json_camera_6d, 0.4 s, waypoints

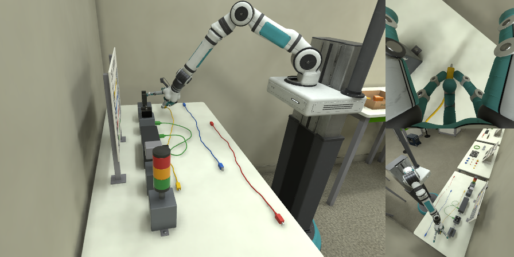R -171 -139 1439, -50 54 68, 86 38 33, 87, tips 0 -119 127, 112 -36 129, 10 11 146, 12 -17 93, -13 -5 146. Base. Camera 597, 5 -89 -46
{"arm": {"position": [-0.171, -0.139, 1.439], "rotation": [0.081, -0.750, 0.657, 0.865, 0.381, 0.328], "gripper": 0.087, "thumb": [0.000, -0.119, 0.127], "index": [0.112, -0.036, 0.129], "middle": [0.010, 0.011, 0.146], "ring": [0.012, -0.017, 0.093], "little": [-0.013, -0.005, 0.146]}, "base": [0.000, 0.000, 0.000]}

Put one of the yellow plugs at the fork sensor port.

{"arm": {"position": [-0.146, -0.135, 1.417], "rotation": [-0.335, -0.689, 0.643, 0.745, 0.224, 0.628], "gripper": 0.072, "thumb": [0.000, -0.118, 0.127], "index": [0.112, -0.036, 0.130], "middle": [0.002, 0.005, 0.140], "ring": [0.012, -0.017, 0.094], "little": [-0.004, 0.000, 0.140]}, "base": [0.000, 0.000, 0.000]}
